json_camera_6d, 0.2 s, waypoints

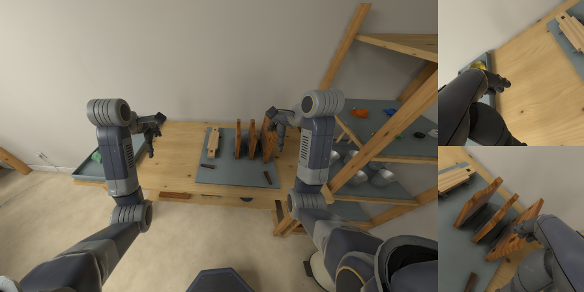R 219 -31 574, 0 72 69, -8 -69 72, 96, tips 15 -12 123, 21 106 124, 4 106 125, -13 107 122, -28 104 102. L -252 -9 573, 0 72 69, 8 69 -72, 96, tips 15 12 123, 21 -106 124, 4 -106 125, -13 -107 122, -28 -104 102. Base. Camera 1495, 0 -72 -70
{"right": {"position": [0.219, -0.031, 0.574], "rotation": [-0.997, 0.053, -0.057, -0.078, -0.692, 0.718], "gripper": 0.096, "thumb": [0.015, -0.012, 0.123], "index": [0.021, 0.106, 0.124], "middle": [0.004, 0.106, 0.125], "ring": [-0.013, 0.107, 0.122], "little": [-0.028, 0.104, 0.102]}, "left": {"position": [-0.252, -0.009, 0.573], "rotation": [0.997, -0.053, 0.057, 0.077, 0.692, -0.717], "gripper": 0.096, "thumb": [0.015, 0.012, 0.123], "index": [0.021, -0.106, 0.124], "middle": [0.004, -0.106, 0.125], "ring": [-0.013, -0.107, 0.122], "little": [-0.028, -0.104, 0.102]}, "base": [0.000, 0.000, 0.000]}

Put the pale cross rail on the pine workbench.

{"right": {"position": [0.220, -0.030, 0.573], "rotation": [-0.997, 0.053, -0.057, -0.078, -0.692, 0.717], "gripper": 0.096, "thumb": [0.015, -0.012, 0.123], "index": [0.021, 0.106, 0.124], "middle": [0.004, 0.106, 0.125], "ring": [-0.013, 0.107, 0.122], "little": [-0.028, 0.104, 0.102]}, "left": {"position": [-0.251, -0.009, 0.572], "rotation": [0.997, -0.053, 0.057, 0.077, 0.693, -0.717], "gripper": 0.096, "thumb": [0.015, 0.012, 0.123], "index": [0.021, -0.106, 0.124], "middle": [0.004, -0.106, 0.125], "ring": [-0.013, -0.107, 0.122], "little": [-0.028, -0.104, 0.102]}, "base": [0.012, 0.005, -0.010]}
